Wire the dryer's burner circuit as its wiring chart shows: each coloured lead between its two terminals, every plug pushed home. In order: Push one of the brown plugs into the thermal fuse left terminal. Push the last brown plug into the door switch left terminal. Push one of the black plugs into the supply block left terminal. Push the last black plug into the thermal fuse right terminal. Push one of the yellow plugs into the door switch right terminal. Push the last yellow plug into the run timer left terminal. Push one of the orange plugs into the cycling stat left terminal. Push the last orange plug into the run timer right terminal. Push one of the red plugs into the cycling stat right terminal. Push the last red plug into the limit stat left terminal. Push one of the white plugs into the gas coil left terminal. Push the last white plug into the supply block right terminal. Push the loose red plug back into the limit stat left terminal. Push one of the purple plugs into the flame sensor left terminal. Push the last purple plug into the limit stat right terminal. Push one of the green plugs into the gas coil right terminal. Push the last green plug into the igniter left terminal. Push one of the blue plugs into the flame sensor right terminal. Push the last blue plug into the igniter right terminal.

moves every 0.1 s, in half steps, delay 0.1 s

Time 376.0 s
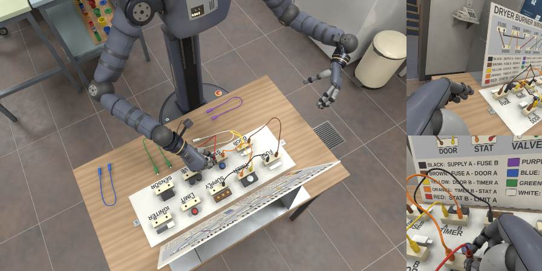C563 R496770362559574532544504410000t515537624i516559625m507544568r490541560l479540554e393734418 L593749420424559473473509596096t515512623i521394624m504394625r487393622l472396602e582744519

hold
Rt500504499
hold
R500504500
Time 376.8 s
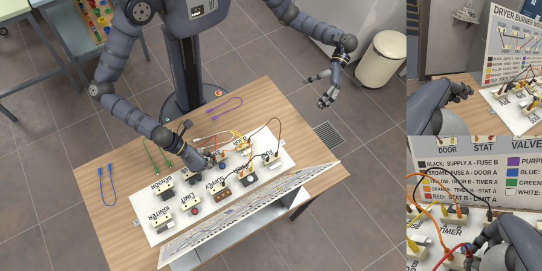C563 R496771362559574532544504410000t515537624i516559625m507544568r490541560l479540554e394735418 L593749420424559473473509596096t515512623i521394624m504394625r487393622l472396602e582744519

Rt499506498i501495498m500500498r500501498l500501499
Rt499507498i501493498
Rt499508497m500500498l500501499
Rt500509497i501492498m500500498r499501498l500500498
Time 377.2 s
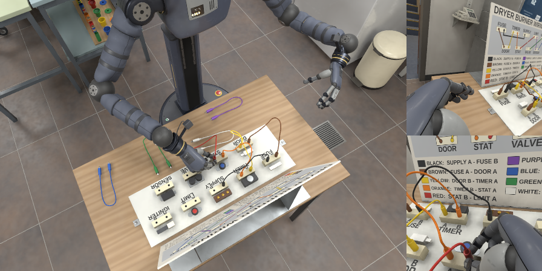C563 R496772362559574532544504410000t514537624i516558625m507544565r490542558l479541553e394735419 L593749420424559473473509596096t515512623i521394624m504394625r487393622l472396602e582744519

Rt501510497i502491497m500500498l500500498
Rt501510497i501490497m500500498
Ri501490497r500500499l500501499
R497502499
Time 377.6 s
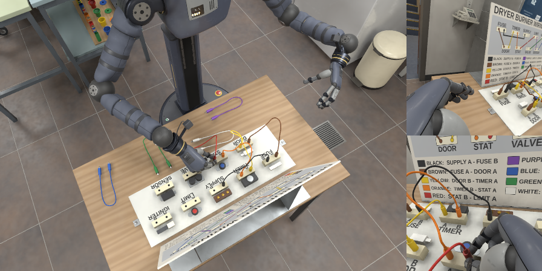C563 R496772362559574532544504410000t514538624i516558625m507545563r490543557l478541551e394735419 L593749420424559473473509596096t515512623i521394624m504394625r487393622l472396602e582744519

R496502497
R496502497
Rt502505498
Rt502506498i501494498
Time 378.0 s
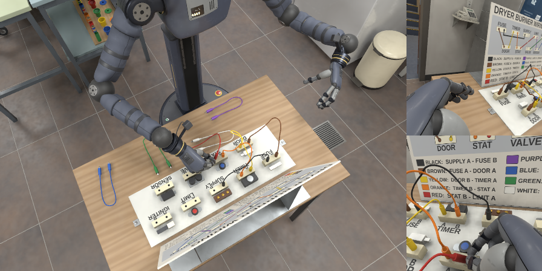C563 R495772362559574532544504410000t514542623i517553624m507544563r490543556l478542551e393734419 L593749420424559473473509596096t515512623i521394624m504394625r487393622l472396602e582744519

Rt501500502i500500502m499499511r500497510l501497509
Rt501490502i499508501m500499508r500498507l501498506
R501498502495500503500t501487501i499511500
R501496502490498507500m500500504r500500502l500500502
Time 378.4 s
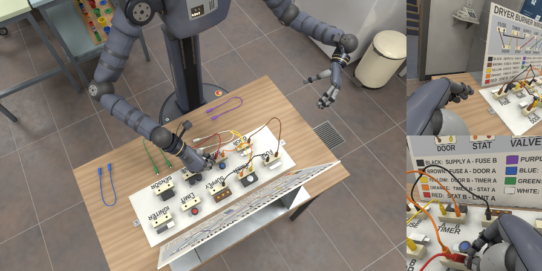C563 R495772362558575531544503410001t515535625i516559625m507543571r490540563l479540557e393734419 L593749420424559473473509596096t515512623i521394624m504394625r487393622l472396602e582744519

R500494504485496510500m500500502r500500502
R500490504479496512500m500500502r500500502
R501490506476496514500l500500501
R503490505476496516500r500500501
